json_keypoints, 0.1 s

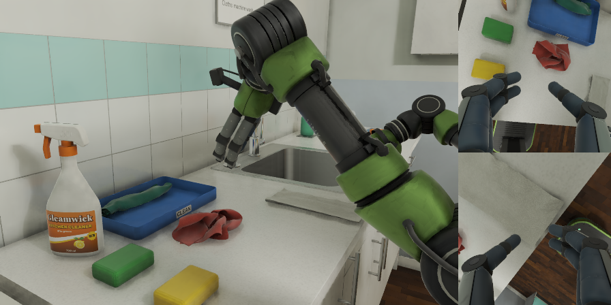R 467 -292 76, 27 20 -94, -77 -54 -34, 41, tips 0 -30 145, 12 28 146, -12 28 146. L 610 116 232, 45 -12 -88, 13 -97 20, 40, tips 0 29 146, 12 -28 146, -12 -28 147. Base. Camera 277 647 381, 53 -82 -24, -84 -54 1
{"right": {"points": [434.3, -315.2, 188.7, 490.6, -275.1, 86.1, 443.9, -308.1, 65.5], "thumb": [0.0, -29.5, 145.3], "index": [11.5, 28.5, 146.5], "middle": [-11.5, 28.3, 146.3]}, "left": {"points": [555.5, 130.1, 338.0, 613.8, 86.7, 237.9, 606.2, 144.8, 226.2], "thumb": [0.0, 29.0, 145.6], "index": [11.5, -28.0, 146.4], "middle": [-11.5, -27.9, 146.7]}, "base": [0.0, 0.0, 0.000]}

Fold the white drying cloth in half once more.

{"right": {"points": [432.8, -310.0, 180.5, 500.5, -272.3, 80.2, 433.1, -309.2, 53.8], "thumb": [0.0, -39.8, 145.3], "index": [11.5, 39.0, 146.5], "middle": [-11.5, 38.7, 146.3]}, "left": {"points": [555.4, 130.1, 338.1, 613.7, 86.5, 238.0, 606.1, 144.9, 226.2], "thumb": [0.0, 28.6, 145.6], "index": [11.5, -28.3, 146.4]}}
